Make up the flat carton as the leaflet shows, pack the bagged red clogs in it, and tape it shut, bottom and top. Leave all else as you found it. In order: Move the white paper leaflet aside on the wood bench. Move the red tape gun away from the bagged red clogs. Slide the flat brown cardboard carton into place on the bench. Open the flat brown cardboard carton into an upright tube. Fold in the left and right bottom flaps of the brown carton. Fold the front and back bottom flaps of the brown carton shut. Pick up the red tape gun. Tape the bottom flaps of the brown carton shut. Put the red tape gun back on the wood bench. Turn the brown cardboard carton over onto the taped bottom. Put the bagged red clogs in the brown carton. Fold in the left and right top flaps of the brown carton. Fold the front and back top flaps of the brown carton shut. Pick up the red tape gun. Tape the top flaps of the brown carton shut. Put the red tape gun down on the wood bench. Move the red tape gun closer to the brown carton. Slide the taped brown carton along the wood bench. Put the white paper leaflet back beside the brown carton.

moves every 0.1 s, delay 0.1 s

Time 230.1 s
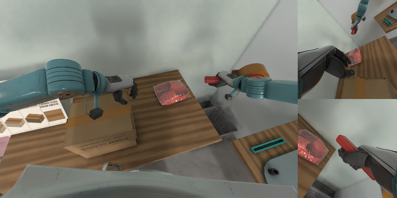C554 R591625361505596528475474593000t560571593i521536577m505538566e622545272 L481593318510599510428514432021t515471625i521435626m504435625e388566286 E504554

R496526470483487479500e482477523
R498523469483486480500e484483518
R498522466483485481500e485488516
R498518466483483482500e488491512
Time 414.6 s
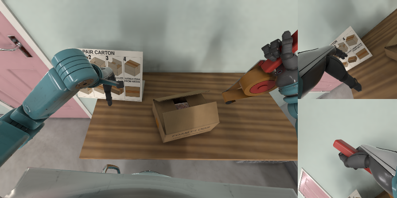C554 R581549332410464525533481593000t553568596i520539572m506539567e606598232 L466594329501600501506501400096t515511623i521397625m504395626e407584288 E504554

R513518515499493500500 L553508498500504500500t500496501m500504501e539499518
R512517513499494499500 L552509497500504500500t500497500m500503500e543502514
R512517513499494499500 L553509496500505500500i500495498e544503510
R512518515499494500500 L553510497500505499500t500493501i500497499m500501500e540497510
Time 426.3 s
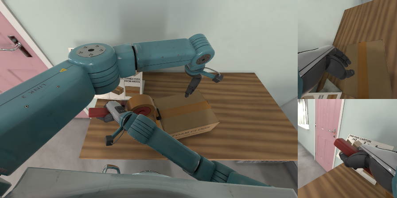C554 R455617311441580506467469589000t552569595i520540572m506539567e553609254 L544609335480594474443467425021t515471624i521435625m505436625e471549306 E504554

R497511499501500492500e499496510 L506543491e512527487
R496513499501500493500e500495512 L504531495
R496515499502500493500e500496510 L502524499
R497516499502500493500e499496508 L500522500
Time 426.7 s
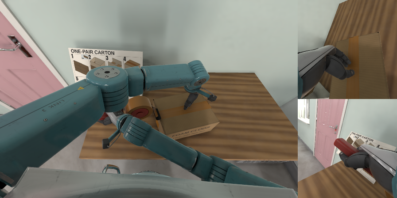C554 R453622311448585508465470589000t552569595i520540572m507539567e553607258 L547627331479594473443466425021t515471624i521435625m505436625e476559301 E504554

R497516498502500492500e498496510 L500517499
R496516499502500492500e497494513 Li501497502
R496516499502500491500e496493514 Li501494503m499495502
R497515500502500491500e496492514 L497511496i501492503m499493502
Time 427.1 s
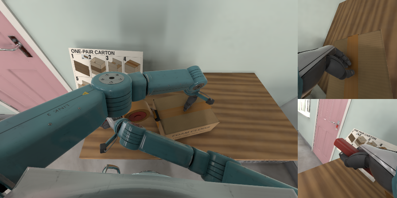C554 R452630310455589510462471588000t552569595i520540572m507539567e553605262 L548631333480595475443468425016t515471624i520441623m504440623e478561299 E504554

R498516499502500492500e496492514 Li501490503m499492503
R499518500502500492500e496492513 Li501488504m500491504
R499518500502500492500e495492512 Li501487504m500490504
R499517500501500493500e494493509 Li501486504m500489504
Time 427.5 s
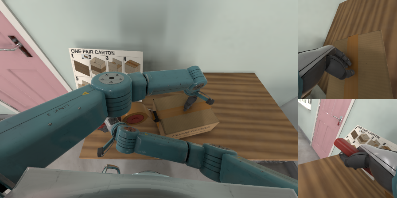C554 R451637310464592513459472587000t552569595i520540572m507539568e551602267 L548631333480595475443468425016t515471624i521442623m504440623e478561299 E504554

R500513500501500494500e495496504 Li502485504
Re497498501 Li502484504m500488504
Li502483504
Li502482504m499487504
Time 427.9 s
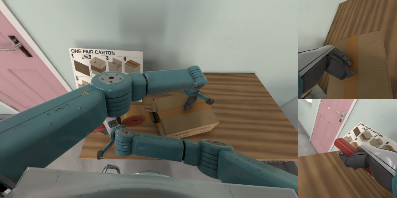C554 R451643310470594514458474587000t552569595i520540572m507539568e549601269 L548631333480595475443468425017t515471624i521441624m504439624e478561299 E504554

Li502481504m499487505
R502500503501501498500 Li502480504m499486505
R504501506502502497500 Li502479504
R505502506502502497500 Li502478504m499486505
R504503504501501497500 Li502478504m499486505
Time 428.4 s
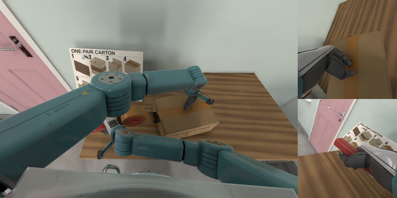C554 R452644311471594516459473587000t552569595i520540572m507539568e549601269 L548631333480595475443468425018t515471624i521440624m504437624e478561300 E504554

R504503503 Li502477504m499485505
R504503502 Li502476504
R504503502500500498500 Li502475503
Lm499485504
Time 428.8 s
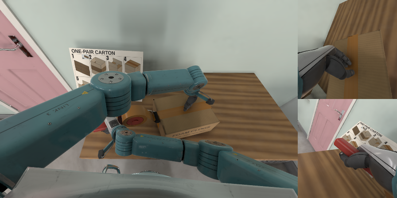C554 R453645312473595517459473587000t552569595i520540572m507539568e549601269 L548631333480595475443468425019t515471624i521439625m504436625e478561300 E504554

R504500503 Li503474502
hold
Li503473502
R504502503 Li503473503
R504507503 Li503473503m499485505
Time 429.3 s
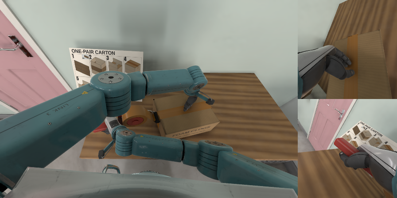C554 R453646312473595517459473587000t552569595i520540572m507539568e549601269 L548631333480595475443468425020t515471624i521438625m504435625e478561300 E504554

R505512503 Li503472503
R506513502500500499500
R506513502 Li503472502
R505513503 Li503471502
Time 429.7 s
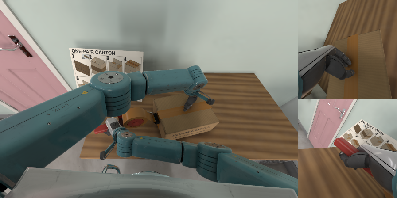C554 R453650312474595517458473587000t552569595i520540572m507539568e549602268 L548631333480595475443468425020t515471624i521437625m504435625e478561300 E504554

R505514504e500501499
R506515504e501501500 Li503470502
R506515504e501501498
R506514503e500501497 Lm500486504
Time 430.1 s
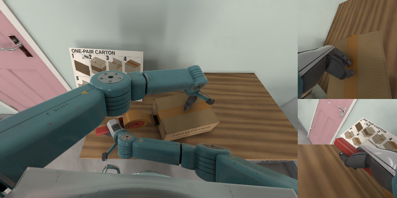C554 R454656312474595517458473587000t552569595i520540572m507539568e548602267 L548630332480595475442468425020t515471624i521437625m504435625e478561300 E504554

R506511503e501501498 Li504470501
Re502500500 Li504469501
hold
hold
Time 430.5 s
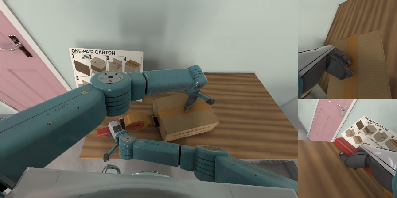C554 R454659312474595517458473587000t552569595i520539572m507539568e547603266 L548630333480595475443468425022t515471624i522436625m504434625e478561300 E504554

Lm499488504
R503499503 Li503470502
R499495502499501501500 Li502470502
R497486501498500505500
R498473501497500511500
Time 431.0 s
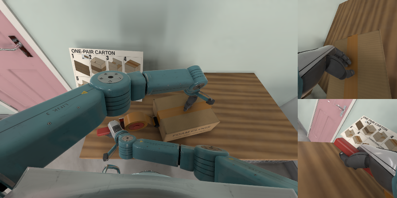C554 R453658312472595517459473587000t552569595i520539572m507539568e546602266 L548630333480595475443468425021t515471624i521436625m504434625e477561300 E504554

R502466502496500515500e523502504 Li502470501m499489504
R505465502496500516500e525501503
R508465503496500517500e526501501
R511464504495500518500e527501500 Li502470502
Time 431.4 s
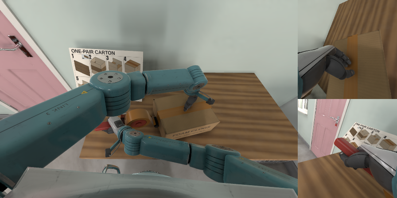C554 R452643312451586512466469589000t552569595i520539572m507539568e554603267 L548631332480595475442468425021t515471624i521436625m504435625e477561300 E504554

R512468504496500516500e524501499
R511475505497500512500e518500499 Li502471502
R509481504497500509500e514499499 Lm500489504
R508482503497500508500e512499499
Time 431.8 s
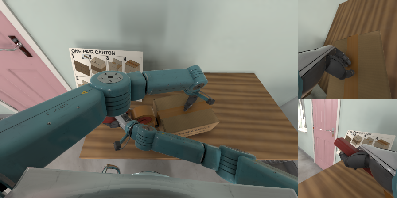C554 R456631313432573507474467591000t552569595i520539572m507539568e564604266 L548630333481595475442468425021t515471624i521436625m504435626e477561300 E504554

R509480504498500509500e513500498
R513477505497500512500e517500497 Lm500490504
R512477505497500510500e515498499 L497502500
R505482504499500504500e507497504 L495480503498500501500
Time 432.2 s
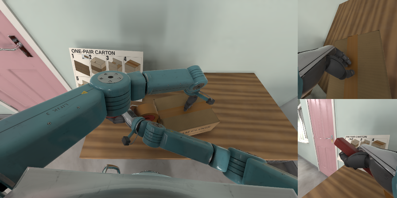C554 R460621313421561504479467592000t552569595i520539572m507539568e570604264 L548630332480595475442468425022t515471624i521435625m504434626e477561300 E504554

R498488501e500496507 L494460508500500500500
R496490499e498496508 L493447509i500507500m500505498
R496489498e499495507 L492444508501500499500i498523499m500509496
R497490499500500497500e498495508 L492444508502500498500i498525498m500509496
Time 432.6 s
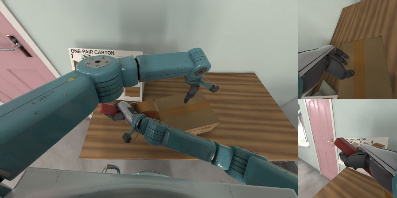C554 R459615313419559504480467592000t552569595i520539572m507539568e571603264 L545613335481595475442468425036t515471624i523414628m504428628e472554304 E504554

R497491500e498495508 L490445511505499497500i499516498
R497490500501500497500e499496508 L488447514507497496500
R497489499e499496508 L486449516509497494500e475468509
R498489499501500497500e499495508 L485450518510497493500e473467508
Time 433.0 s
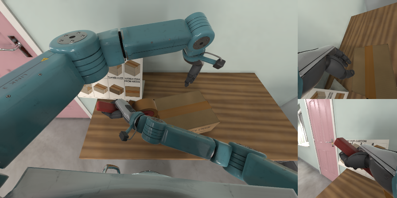C554 R457611313420560504480466592000t552569595i520539572m507539568e570602267 L541590340487598483443478421022t515471624i521435626m504435625e464542309 E504554

R498489499e499495508 L484450519511496493500
R498489500500500497500e499495508 L484450518511496493500
R498490500e499496508 L485450518511496493500
R499489500e499495508 L485450518511496493500
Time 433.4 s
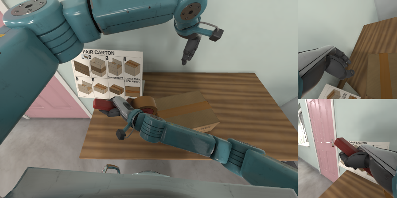C554 R457607313421561504479467592000t552569595i520539572m507539568e569601269 L534568349498600499446498416021t515471624i521435626m504435625e452530312 E504554

R499489500e500495508 L480453517510497493500
R499489500501500497500e499495508 L471457515510496494500
R499490500e499495508 L461469511508496495500e461496499
R499489500e499495508 L452482505506496496500
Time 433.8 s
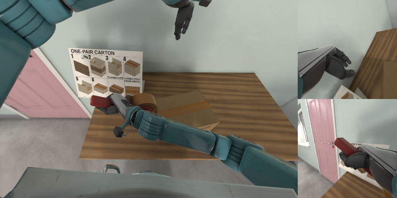C554 R456603313421561504479467592000t552569595i520539572m507539568e568600271 L524549356507599514452516414021t515471624i521435626m504435625e441522312 E504554

R498489500e498495508 L446494500504496498500
R498489500500500497500e498495508 L445497496503497499500
R499489499e498494508 L444498494503497499500
R499489499501500497500e499494508 L444498495502496499500
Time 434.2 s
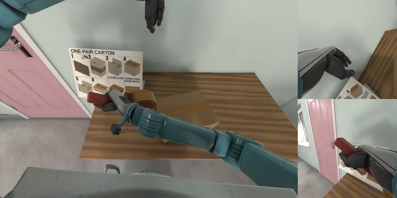C554 R456598313422562504479467592000t552569595i520539572m507539568e568598274 L502545356510597521457524413021t515471624i521435626m504435625e420523309 E504554

R499492499e499495506 L456498497501497499500
R500496500e500497504 L478500498
Re501498503
hold
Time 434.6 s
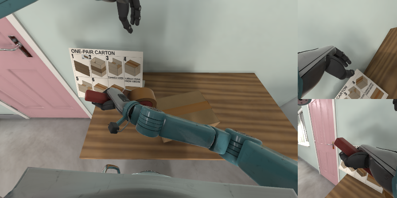C554 R455596313422563505479466592000t552569595i520539572m507539568e567597275 L487545355511597524460526412021t515471624i521435626m504435625e404526304 E504554

hold
hold
hold
R499499499
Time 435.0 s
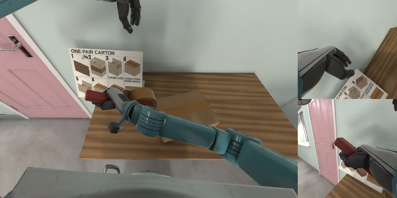C554 R455596313422562505479466592000t552569595i520539572m507539568e567597275 L487545355511597523460526412021t515471624i521435626m504435625e404526304 E504554

hold
L500500500
R500500500
hold
R503497500500500499500
